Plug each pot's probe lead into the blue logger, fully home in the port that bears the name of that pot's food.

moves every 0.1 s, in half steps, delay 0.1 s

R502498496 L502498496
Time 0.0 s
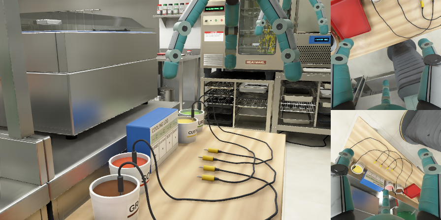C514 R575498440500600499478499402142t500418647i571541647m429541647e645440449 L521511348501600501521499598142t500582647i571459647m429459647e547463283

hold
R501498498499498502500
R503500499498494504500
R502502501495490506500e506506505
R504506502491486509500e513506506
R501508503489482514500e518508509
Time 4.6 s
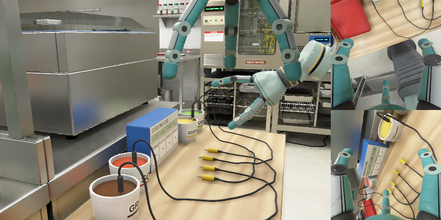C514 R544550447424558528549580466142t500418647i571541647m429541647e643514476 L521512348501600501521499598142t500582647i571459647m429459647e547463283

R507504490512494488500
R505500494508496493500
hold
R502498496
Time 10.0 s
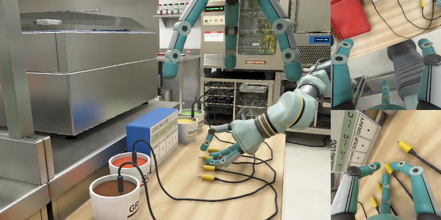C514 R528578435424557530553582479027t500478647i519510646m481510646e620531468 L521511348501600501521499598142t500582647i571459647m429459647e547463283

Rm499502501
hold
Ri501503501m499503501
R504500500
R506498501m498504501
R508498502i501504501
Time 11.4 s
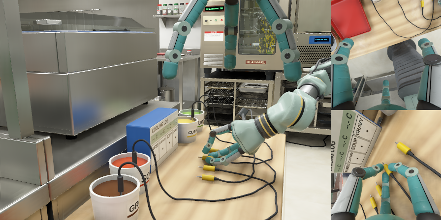C514 R529578436424558530553582479013t500487647i513507647m487507647e621531468 L521511348501600501521499598142t500582647i571459647m429459647e547463283

Rt500505500i499501499m501500499
Rt500505500
Rt500505500
Rt500507496i488494494m512494494
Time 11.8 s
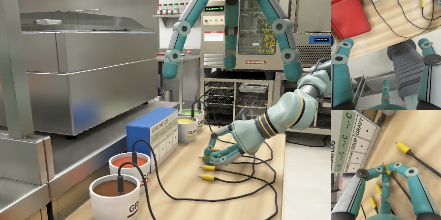C514 R529578436424557530553582479009t500493647i513507647m487507647e621531468 L521511348501600501521499598142t500582647i571459647m429459647e547463283

Rt500518487i473485481m527485481
Rt500527478i463479466m537480466
Rt500526478i463481464m537481464
Rt500524480i463483465m537482465
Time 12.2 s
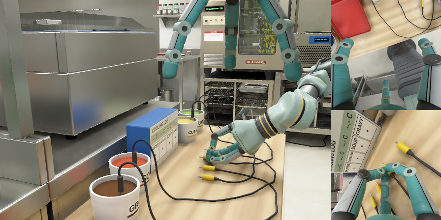C514 R529578435424557530553582479000t500499643i510501645m490503645e621531468 L521511348501600501521499598142t500582647i571459647m429459647e547463283

Ri465485467
hold
Rt500490505i499505503m498504502
Ri497504503
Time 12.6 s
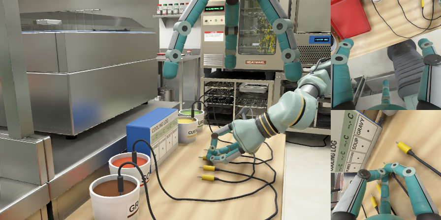C514 R529578435424557530553582479000t500500642i509500644m491502644e621531468 L521511348501600501521499598142t500582647i571459647m429459647e547463283

hold
Ri493501500
Rt500507496i485496492m512496494
Rt500520487i472488477m527487480
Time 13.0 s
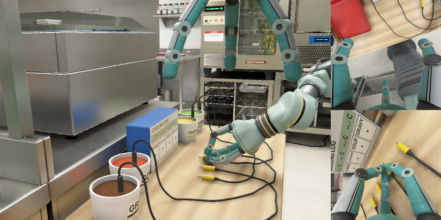C514 R529578436424557530553582479005t500491646i509501648m488504646e621531468 L521512348501600501521499598142t500582647i571459647m429459647e547463283

Rt500529478i462482461m537481465
R501498498t500527479i461482460m537482464
hold
Rt500524481
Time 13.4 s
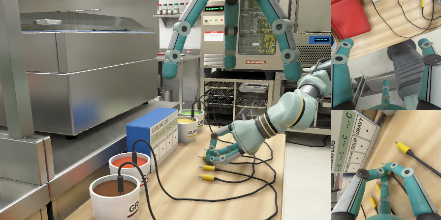C514 R529578436424558530553582479000t500497643i510500647m490502645e621531468 L521512348501600501521499598142t500582647i571459647m429459647e547463283

hold
hold
hold
hold
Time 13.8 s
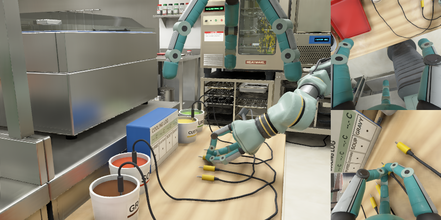C514 R529578436424557530553582479000t500498642i509500646m490501645e621531468 L521511348501600501521499598142t500582647i571459647m429459647e547463283

hold
R501496498m536484466
Rt500517487i468486470m530487474
Rt500499498i487496489m512497492
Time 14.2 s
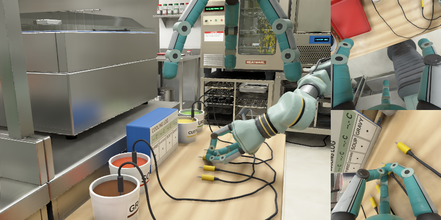C514 R529578436424558530553582479000t500498642i509500647m490500645e621531468 L521511348501600501521499598142t500582647i571459647m429459647e547463283

Rt500483504i506507499m494507501
Rt500481504i510510501m490509502
hold
Ri507507502m494506502
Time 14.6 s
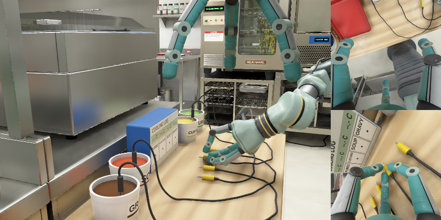C514 R529578436424558530553582479019t500481646i515507646m484506646e621531468 L521512348501600501521499598142t500582647i571459647m429459647e547463283

Ri503503501
hold
Ri502503500m500503500
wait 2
R504498497i502503501
R506498496t500504500i498501501m502501500
Rt500504499i496499499m505498499
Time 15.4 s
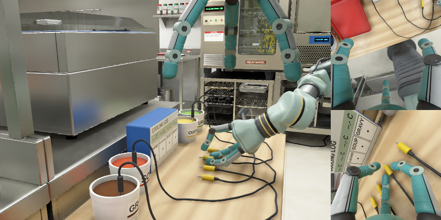C514 R529578436424557530553582479027t500478646i519510646m481510646e621531468 L521511348501600501521499598142t500582647i571459647m429459647e547463283

R505500498t500512494i484492492m516491492
R504500497t500521488i473485482m527485482
R501500498t500528482i467481472m533481471
Rt500519488m531486474
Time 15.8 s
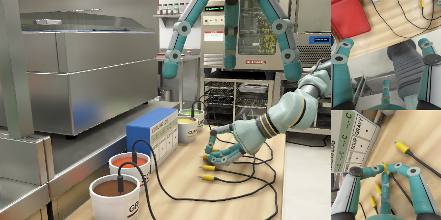C514 R529578436424558530554582479009t500487643i512506643m489505643e621531468 L521512348501600501521499598142t500582647i571459647m429459647e547463283

Rt500515490
Rt500510493
Rt500507496i474489479m527492479
Rt500486510i507508505m496509505
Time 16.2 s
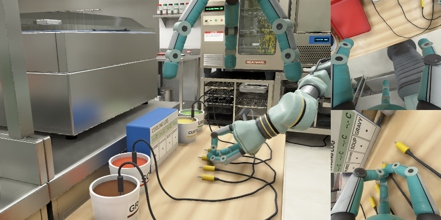C514 R529579436424557530553582479000t500499636i509501641m491498641e621531468 L521511348501600501521499598142t500582647i571459647m429459647e547463283

Rt500489508i498503502m503505502
Rt500487509i503506504m497509505
Rm498505503
Ri502504503m497506503
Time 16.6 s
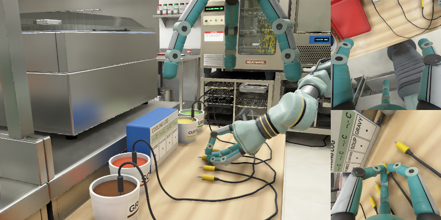C514 R529579435424557530553582479007t500489645i511504645m489502644e621531468 L521511348501600501521499598142t500582647i571459647m429459647e547463283

Rm499506502
Ri501502501m500506501
hold
Rt500501500i499500500m502502500
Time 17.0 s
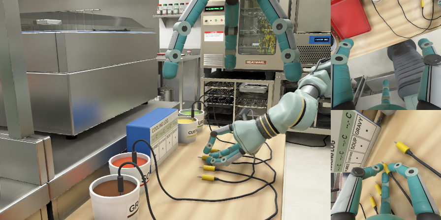C514 R529579435424557530553582479014t500485647i513507647m486507647e621531468 L521511348501600501521499598142t500582647i571459647m429459647e547463283

R504500497m503501500
Rt500501500i498500500
Rm504502500
Rm504502499
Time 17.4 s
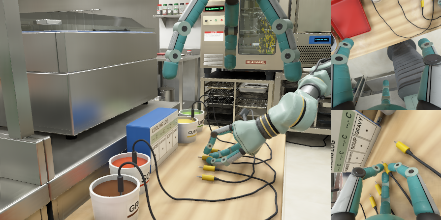C514 R529579435424557530553582479013t500486647i513506647m487506647e621531468 L521512348501600501521499598142t500582647i571459647m429459647e547463283

R501500498i497501499
hold
Rm504503499
hold
Ri496502499
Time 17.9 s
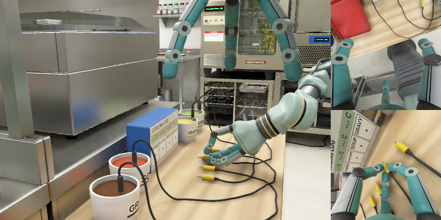C514 R529579435424557530553582479012t500486647i513506647m487506647e621531468 L521511348501600501521499598142t500582647i571459647m429459647e547463283

hold
Rm505503499
hold
R503494499
R501490498i495502499
R500482500m505503498
R497476501
R493470501i495500498
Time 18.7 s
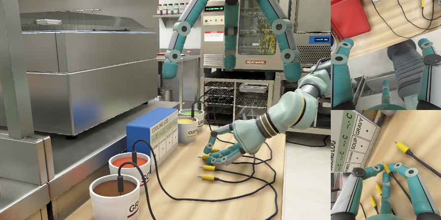C514 R529578436424558530554582479013t500486647i512508647m488508647e621531468 L521512348501600501521499598142t500582647i571459647m429459647e547463283

R488470503i495499498m506500498
R482470505m506499498
R478472509
R473474509i494498497m506498498
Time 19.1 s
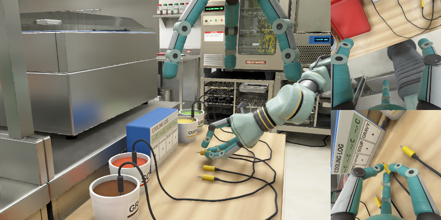C514 R527574436424557530553582479014t500486647i512509648m488509647e620529468 L521511348501600501521499598142t500582647i571459647m429459647e547463283

R472478511
R473482509i494497497m506497497
R478488509
R487494505m507497497
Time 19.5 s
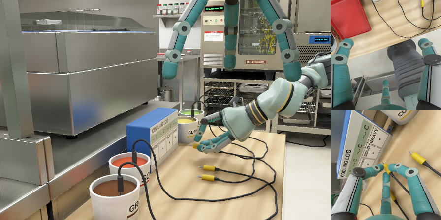C514 R523570438424558530553582479013t500486647i512508647m488508647e618527468 L521511348501600501521499598142t500582647i571459647m429459647e547463283

R493496501
Ri493498497
hold
hold
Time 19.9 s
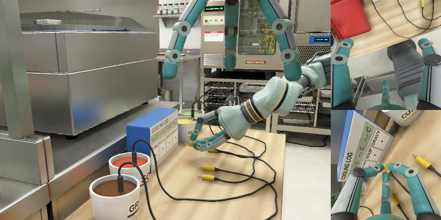C514 R521570439424558530554582479012t500486647i513507647m488507647e617526468 L521512348501600501521499598142t500582647i571459647m429459647e547463283

R497496496500502500500
R491496496
R485496495i492499496
R481498493
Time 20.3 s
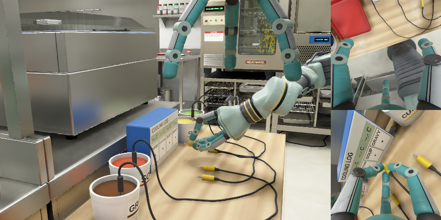C514 R520570439424558531553582478012t500486647i513506647m488507647e617527467 L521511348501600501521499598142t500582647i571459647m429459647e547463283

R477498487501500498500
R476496481m507499497
R473496473
R473496469
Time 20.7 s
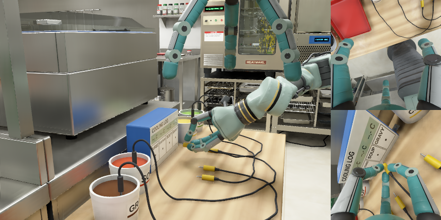C514 R516570438425558531554581479011t500486647i512506646m488506647e613527466 L521511348501600501521499598142t500582647i571459647m429459647e547463283

R471498464500502500500i492500497
R472496462
R474496456498502499500m508499497e452502470
R475496455
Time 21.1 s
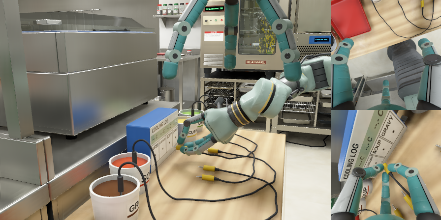C514 R511570432425558531554581478011t500486647i512506646m488506647e606529462 L521512348501600501521499598142t500582647i571459647m429459647e547463283

R478496454
R479498456501500498500i492499498
R480498459
R482498464m508500497
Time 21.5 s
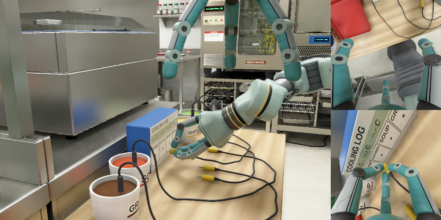C514 R507570425426559531554581477011t500486647i512507647m488506647e600529457 L521512348501600501521499598142t500582647i571459647m429459647e547463283

R485496471
R487496476500502500500
R489496481i491499496
R492496485
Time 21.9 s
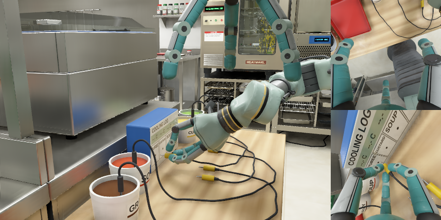C514 R504570420426559532555580477012t500486647i512507647m488507647e595530453 L521512348501600501521499598142t500582647i571459647m429459647e547463283

Rm508499496
hold
R502496496
Ri491499496
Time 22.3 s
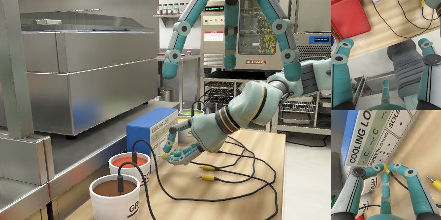C514 R503570419426559532555580477011t500486647i512507647m488507647e593530452 L521512348501600501521499598142t500582647i571459647m429459647e547463283

Rm509499497
hold
R501498498500502500500
R499498497500504500500i491500495
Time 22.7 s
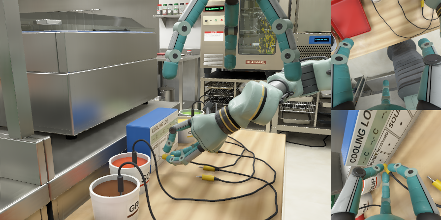C514 R503570418426559532555580477011t500486647i512507647m488507647e593530452 L521511348501600501521499598142t500582647i571459647m429459647e547463283

R497498496500506500500
R496498498
R496496500i491499496
R497496501m510498496
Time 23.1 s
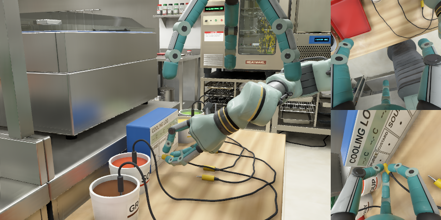C514 R502570418427560534554580475012t500486647i512507646m488507647e592531450 L521512348501600501521499598142t500582647i571459647m429459647e547463283

R497496501
R497496501
R496496500
R496496500
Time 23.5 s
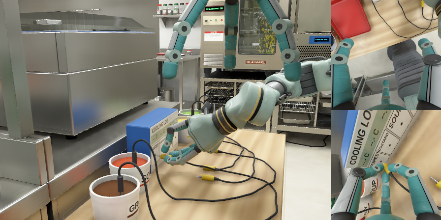C514 R501570419427560534554580475011t500486647i512507646m488507647e592530450 L521512348501600501521499598142t500582647i571459647m429459647e547463283

R496496500
R496496500i491499497
Rm510498495
Ri490498497
